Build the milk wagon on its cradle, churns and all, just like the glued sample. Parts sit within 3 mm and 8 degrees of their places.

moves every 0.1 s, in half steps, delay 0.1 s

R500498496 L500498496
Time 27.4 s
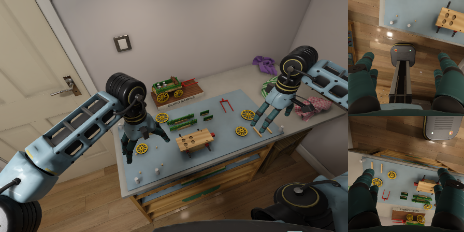C548 R575619352500600502413501450111t519434631i519566631m481566631r481434631e620583292 L474617325505600497584498554112t519566631i519434631m481434631r481566631e426570262

B503498498
B509491494
B518482488
B527474483
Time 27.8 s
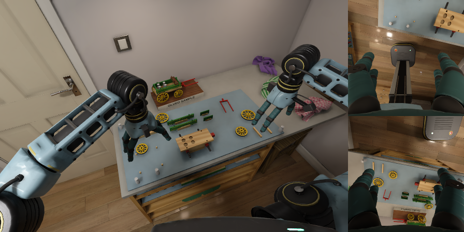C548 R578618354500600503412501452111t519434631i519566631m481566631r481434631e623584295 L476616329505600498585497552112t519566631i519434631m481434631r481566631e429570269

L504504510 B534467478
B539460474
B543456471
B545455470
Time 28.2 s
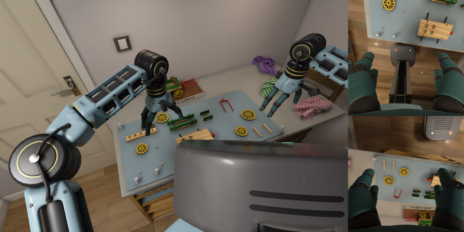C548 R594619374500600502409501459111t519434631i519566631m481566631r481434631e633584310 L490617356504600497589498545112t519566631i519434631m481434631r481566631e438570298

B545455470
B543457471
B540461473
B534466477
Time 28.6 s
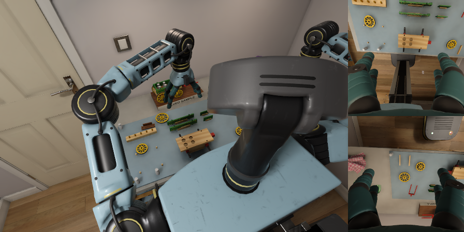C548 R613619392500600502406501467111t519434631i519566631m481566631r481434631e647583324 L509617384504600496593498537112t519566631i519434631m481434631r481566631e450570330

B527473482
B519482488
B510491494
hold
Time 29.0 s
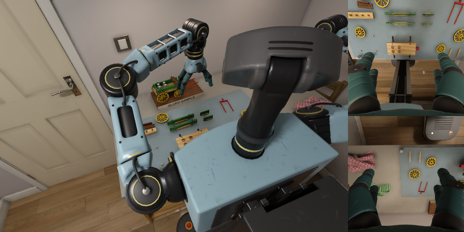C548 R623619400500600502404501470111t519434631i519566631m481566631r481434631e653583330 L518617396504600496594498534112t519566631i519434631m481434631r481566631e457570344

hold
hold
hold
hold
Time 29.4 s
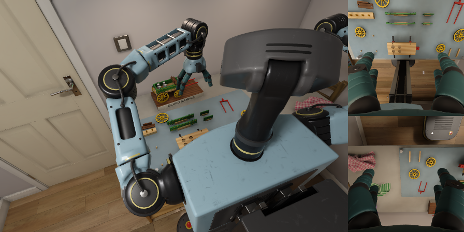C548 R622619399500600502404501470111t519434631i519566631m481566631r481434631e653583331 L517616395504600496594498534112t519566631i519434631m481434631r481566631e457570344

hold
R497498497
hold
hold
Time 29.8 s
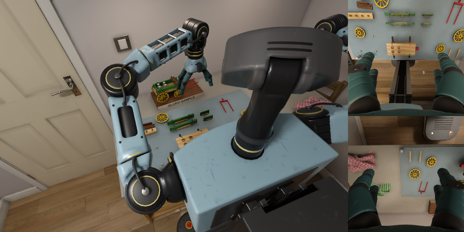C548 R622619399500600502404501470111t519434631i519566631m481566631r481434631e653583331 L517617395504600496594498534112t519566631i519434631m481434631r481566631e457570344

hold
hold
R500500498
R499508496e500510502 L499508496e502510501
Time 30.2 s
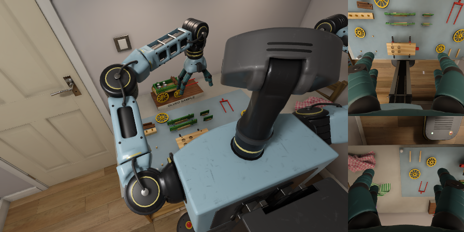C548 R622619400500600502404501470111t519434631i519566631m481566631r481434631e653583331 L517617395504600496594498534112t519566631i519434631m481434631r481566631e457570344

R497522497e500526502 L497522497e502526501
R497540497e500542502 L497542497e502542501
R500554498e500550500 L497556497e500554502
R500560498e500552498 L500562498e500558502
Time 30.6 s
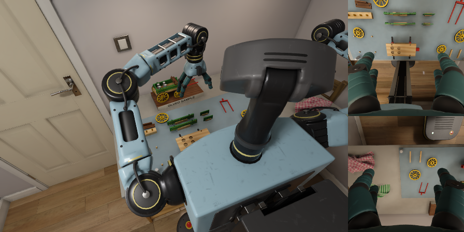C548 R622625400500600502404501470111t519434631i519566631m481566631r481434631e653589331 L517623395504600496594498534112t519566631i519434631m481434631r481566631e457576345

R499560496e500554500 L499560496e500558502
R499556496e500554500 L499556496e500556502
R499550496e500554502 L497550497e502552501
R499550496e500552502 L497550497e502552501
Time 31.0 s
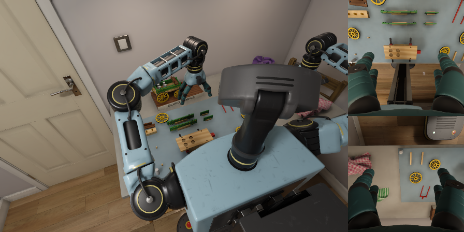C548 R622636400500600502404501470111t519434631i519566631m481566631r481434631e653598331 L517633395504600496594498534112t519566631i519434631m481434631r481566631e457586345

R499548496e500552502 L500548498e502550501
R499544496e500548502 L499546496e502548501
R498536499e499548504 L499538496e504544501
R498522499e500540506 L499524496e506534499
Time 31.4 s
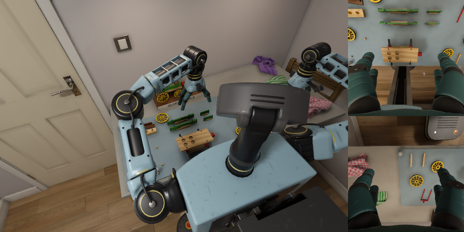C548 R622644399500600502404501470111t519434631i519566631m481566631r481434631e653607331 L517642395504600496594498534112t519566631i519434631m481434631r481566631e457594345

hold
hold
R499500496
hold
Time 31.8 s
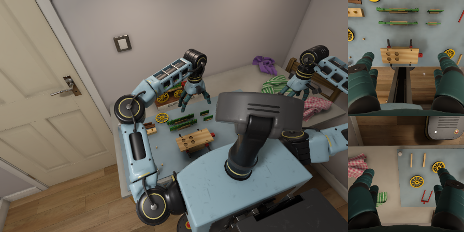C548 R622645400500600502404501470111t519434631i519566631m481566631r481434631e653610331 L517643395504600496594498534112t519566631i519434631m481434631r481566631e458597344

hold
hold
E512502
E538507
E571513
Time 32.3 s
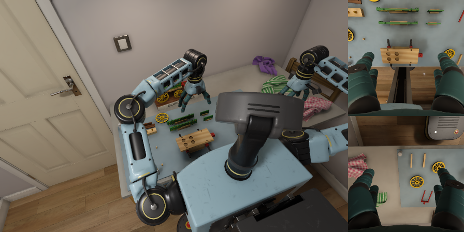C548 R622645399500600502404501470111t519434631i519566631m481566631r481434631e653610331 L517643395504600496594498534112t519566631i519434631m481434631r481566631e458597344

E597517
E606519
E594517
L498498498 E563512
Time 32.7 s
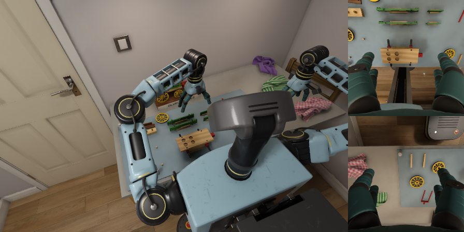C548 R622645399500600502404501470111t519434631i519566631m481566631r481434631e653610331 L517643395504600496594498534112t519566631i519434631m481434631r481566631e458597344

hold
hold
hold
hold
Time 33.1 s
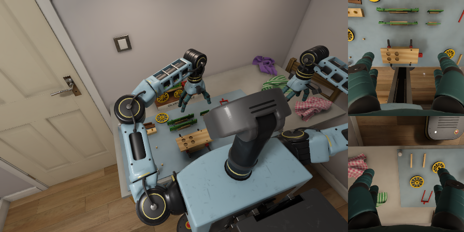C548 R622645399500600502404501470111t519434631i519566631m481566631r481434631e653610331 L517643395504600496594498534112t519566631i519434631m481434631r481566631e458597344

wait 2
L492516504500494500500t500497500i500504500m500504500r500496500
L486534510500484500500t500488500i500512500m500512500r500488500
L478556520500458500500t500488500i500512500m500512500r500488500
L472570526500434500500t500489500i500511500m500511500r500489500
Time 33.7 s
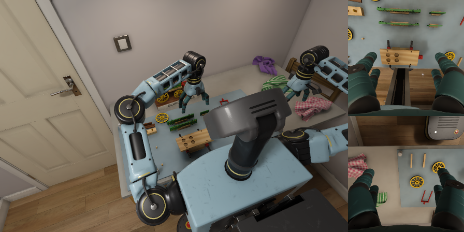C548 R622645399500600502404501470111t519434631i519566631m481566631r481434631e653610331 L516648398504600496590498543096t519556631i519443631m481443631r481557631e457599345

L469576528502416501500t500489500i500511500m500511500r500489500
L470578526502410501500t500489500i500511500m500511500r500489500
L471578524502406501500t500489500i500511500m500511500r500489500
L472580526502406501500t500489500i500511500m500511500r500489500
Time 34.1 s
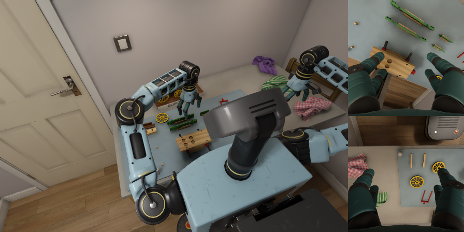C548 R622645399500600502404501470111t519434631i519566631m481566631r481434631e653610331 L511662405505600499556498583070t519542631i519456631m481456631r481544631e455603347

L471580528502406501500t500489500i500511500m500511500r500489500
L471580528500406500500t500488500i500511500m500511500r500489500
L471578524501406498500t500488500i500512500m500512500r500488500
L474578521503410499500t500487500i500512500m500512500r500488500e503526510
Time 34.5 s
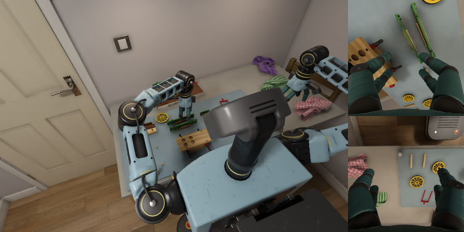C548 R622645399500600502404501470111t519434631i519566631m481566631r481434631e653610331 L504676413505600501502498600043t519528632i519469632m481469632r481531632e455609349

L477574517502428501500t500494500i500513500m500513500r500487500
L482568515502450501500t500494499i500506499m500506499r500494499
L489558509502472501500i500506499m500506499r500494499
L495544502t500492498i500510497m500510497r500490497
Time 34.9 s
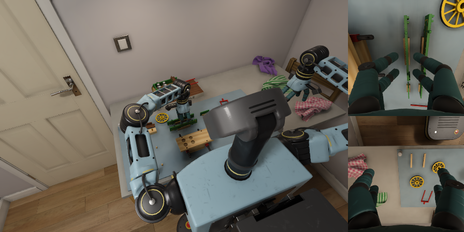C548 R622645399500600502404501470111t519434631i519566631m481566631r481434631e653610331 L499688417504600504467498595023t519519631i519479631m481479631r481521631e456613350

L498526499t500499500i500503500m500503500r500497500
Lt500494498i500510497m500510497r500490497
Lt500503501i500497501m500497501r500502501
Lt500503501i500497501r500503501
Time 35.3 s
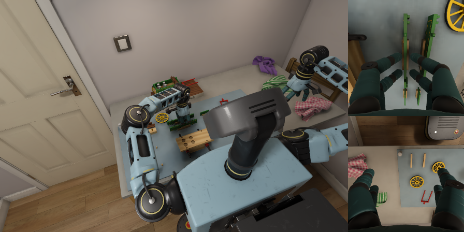C548 R622645399500600502404501470111t519434631i519566631m481566631r481434631e653610331 L499692417503600504466497594011t519514630i519487629m481487629r481513629e456615351

Lm500495502
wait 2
L499498496
L498498495
L498498495
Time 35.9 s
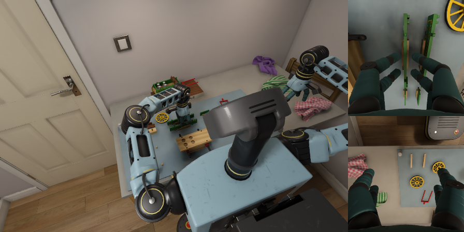C548 R622645399500600502404501470111t519434631i519566631m481566631r481434631e653610331 L499692417503600504466497594019t519518631i519483631m481482631r481517631e456615351

hold
hold
L499512497
L499524497
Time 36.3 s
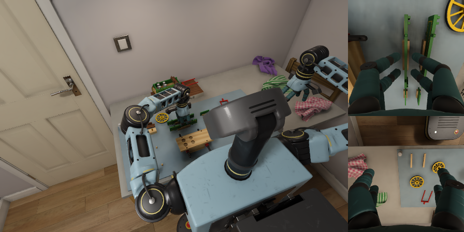C548 R622645399500600502404501470111t519434631i519566631m481566631r481434631e653610331 L499692417503600504466497594019t519518631i519483631m481482631r481517631e456615351

L501530498
L501528498
L501516498500500500500
hold
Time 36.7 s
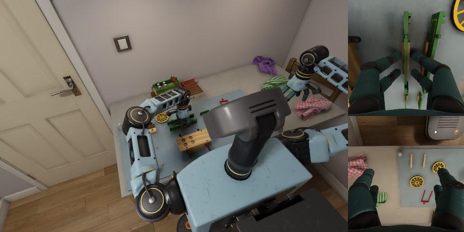C548 R622645399500600502404501470111t519434631i519566631m481566631r481434631e653610331 L499697417503600504466497594019t519518631i519483631m481482631r481517631e456617351

hold
L499500496
hold
hold
L496500499t500495500i500504500m500506500r500496500
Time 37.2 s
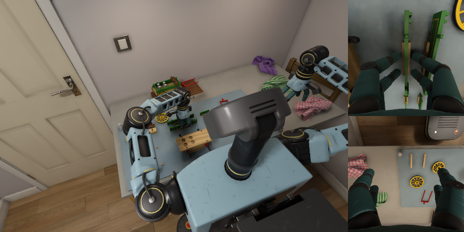C548 R622645399500600502404501470111t519434631i519566631m481566631r481434631e653610331 L500697417503600504466497594019t519518631i519483631m481482631r481517631e456618351

L496502499
Lt500495500i500504500m500506500r500496500
Lt500495500i500504500m500506500r500496500
Lt500495500i500504500m500506500r500496500
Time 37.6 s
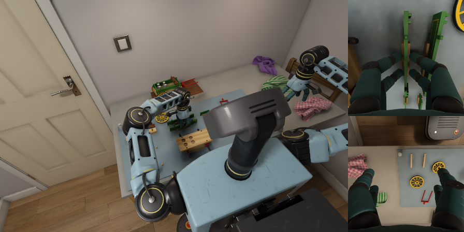C548 R622645399500600502404501470111t519434631i519566631m481566631r481434631e653610331 L499698417503600504466497594008t519512631i519487631m481489631r481513631e456618351

Lt500495500i500504500m500506500r500496500
Lt500499500i500504500m500501499r500496500
L499498497t500501500i500504500r500496500
L499490497t500492497i500509496m500513495r500491496
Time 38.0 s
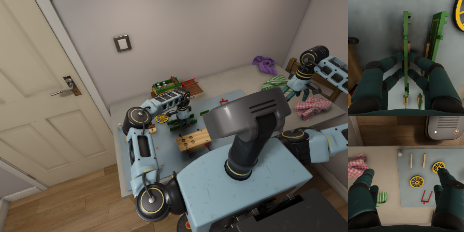C548 R622645399500600502404501470111t519434631i519566631m481566631r481434631e653610331 L499698417503600504466497594004t519510632i519490631m481490632r481510631e456618351

L499482496t500479489i500527484m500531482r500473484
L499470496t500470479i500539467m500543465r500460467
L499466496t500468477i500542463m500544460r500458462
L501474496t500470478
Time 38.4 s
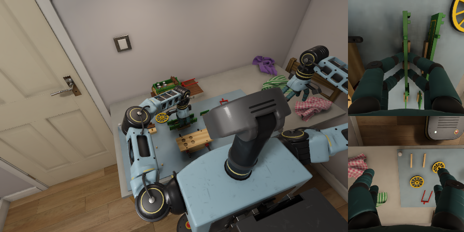C548 R622645399500600502404501470111t519434631i519566631m481566631r481434631e653610331 L499693417503600504466497594000t519507630i519492630m481493631r481508630e456616351

L501486496i500541463
hold
hold
hold
L499484497500514500500
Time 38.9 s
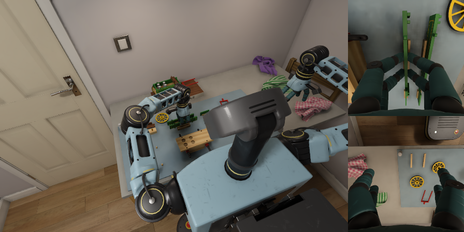C548 R622645399500600502404501470111t519434631i519566631m481566631r481434631e653610331 L500692416503600504466497594000t519507630i519492630m481493631r481508630e456615351

L497470497500530500500
L498460495500556500500
L501460492498578499500
L504464489498592499500
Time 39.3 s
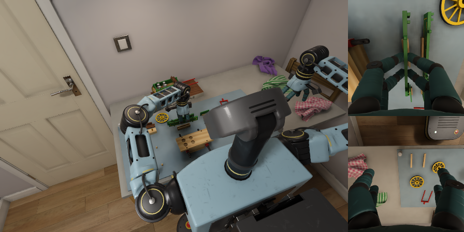C548 R622645399500600502404501470111t519434631i519566631m481566631r481434631e653610331 L500687416504600503487497599000t519507630i519492630m481493631r481508630e455613350

L505468485500596500500
L507472481500596500500
L508474477500596500500
L508476475500596500500e493490496
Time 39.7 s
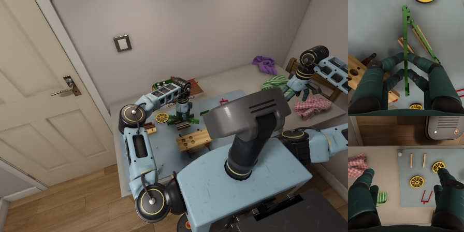C548 R622645399500600502404501470111t519434631i519566631m481566631r481434631e653610331 L504682411505600500544498590000t519507630i519492630m481493631r481508630e453612349

L507478473500596500500
L510480472500598500500
L510482470499598502500
L510486470497596501500
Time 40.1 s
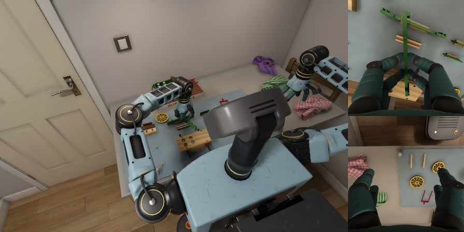C548 R622645399500600502404501470111t519434631i519566631m481566631r481434631e653610331 L506678405504600497586498551000t519507630i519492630m481493631r481508630e451611348

L510488470498596499500
L509490469498596499500
L509488469500598500500t500471480i500542462
L511490468500596500500
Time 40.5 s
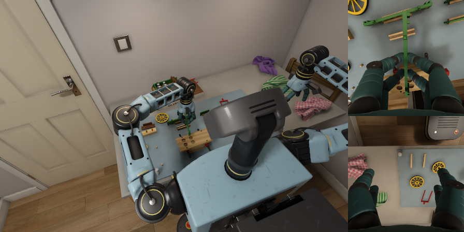C548 R622645399500600502404501470111t519434631i519566631m481566631r481434631e653610331 L507676397501600495600499494000t519507630i519492630m481493631r481508630e448611347

L511492468500596500500e491496495
L512494466500596500500
L512494466500596500500
L512494464500598500500
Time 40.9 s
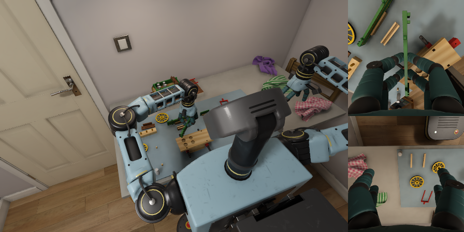C548 R622645399500600502404501470111t519434631i519566631m481566631r481434631e653609331 L507675390498600496580499440000t519507630i519492630m481493631r481508630e446611346

L510496463500594500500
L511504462500576500500
L511512462500552500500
L508522471500528500500
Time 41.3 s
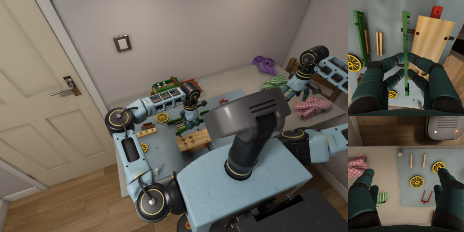C548 R622645399500600502404501470111t519434631i519566631m481566631r481434631e653610331 L506675384496600498539500408000t519507630i519492630m481493631r481508630e444612345

L504524482
L501518492
L499510496498500499500
hold
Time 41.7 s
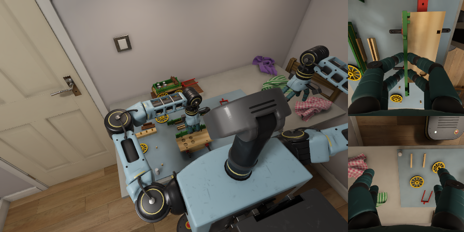C548 R622645399500600502404501470111t519434631i519566631m481566631r481434631e653610331 L507679381496600498531500405000t519507630i519492630m481493631r481508630e443613345

L499500497
hold
hold
L500502500502500501500
L500506500501500503500
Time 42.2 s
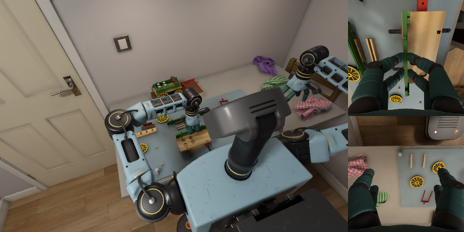C548 R622645399500600502404501470111t519434631i519566631m481566631r481434631e653609331 L507679381496600498531499405000t519507630i519492630m481493631r481508630e444613345

L500510500
L500510500
hold
L499504497
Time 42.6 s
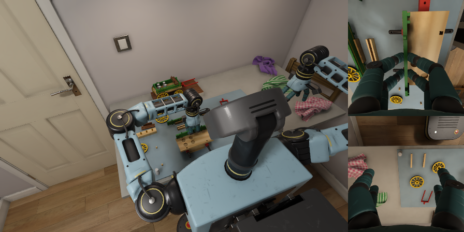C548 R622645399500600502404501470111t519434631i519566631m481566631r481434631e653610331 L507681382495600498531500405000t519507630i519492630m481493631r481508630e444614346

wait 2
Lt500471481i500542461r500458462
hold
L499504497502500501500
L499508497
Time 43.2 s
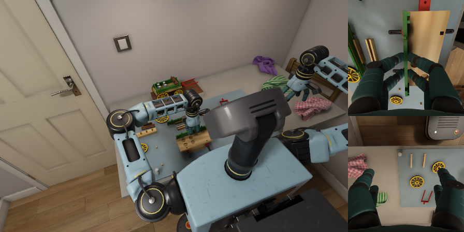C548 R622645399500600502404501470111t519434631i519566631m481566631r481434631e653610331 L507681382495600498531500405000t519507630i519492630m481493631r481508630e444614346

L499508497
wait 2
Lt500478487i500535473m500536473r500465473
Lt500492496i500514493m500514493r500486493
Lt500501500i500499500m500499500r500501500
Lt500503500i500497500m500497500r500503500
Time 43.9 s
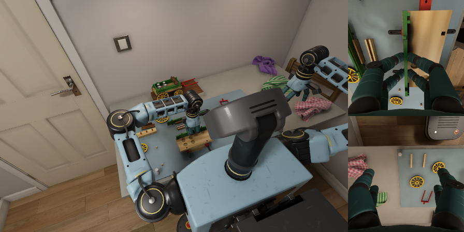C548 R622645399500600502404501470111t519434631i519566631m481566631r481434631e653610331 L507682382494600499532501405000t519508630i519491631m481492631r481509630e444615346

Lt500505500i500496500m500495500r500505500
Lt500506500i500495500m500493499r500506500
Lr500504500
Lt500503501m500497500
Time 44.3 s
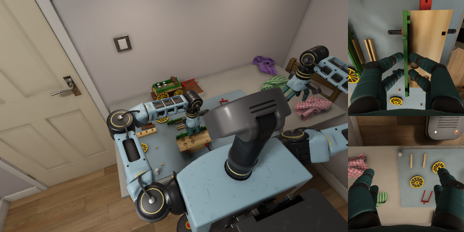C548 R622645400500600502404501470111t519434631i519566631m481566631r481434631e653610331 L507683382494600499531500405011t519514630i519486631m481486631r481514631e444615346

hold
hold
L501494498
L501482498
L501470498
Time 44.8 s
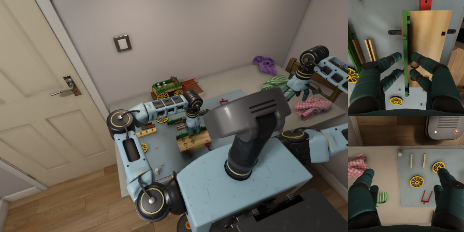C548 R622645399500600502404501470111t519434631i519566631m481566631r481434631e653610331 L507681382495600499531501405015t519516631i519484631m481484631r481515631e444614346

L501462498
L501460498
L501470498
hold
